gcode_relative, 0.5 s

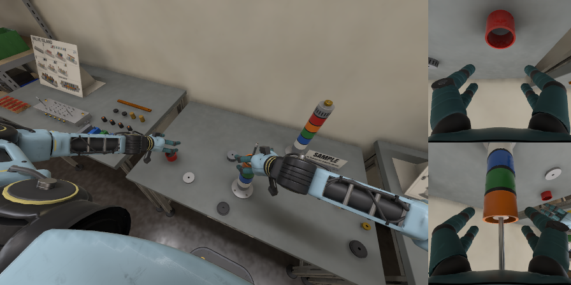R 460 41 239, 52 46 -72, -66 75 1, 80, tips 19 -48 131, 19 49 131, -19 48 131, -19 -47 131. L 478 430 110, 69 -7 -72, 9 100 0, 80, tips 18 48 131, 19 -48 131, -19 -48 131, -19 48 131. Base. Camera 123 33 714, 57 26 -78, 41 -91 0

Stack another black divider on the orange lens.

T1 G91 G1 X-41.4 Y-47.7 Z4.8 A0.1 B-0.1 C-1.5 S79.6
T2 G91 G1 X0.0 Y0.0 Z0.0 A0.0 B0.0 C0.0 S80.6
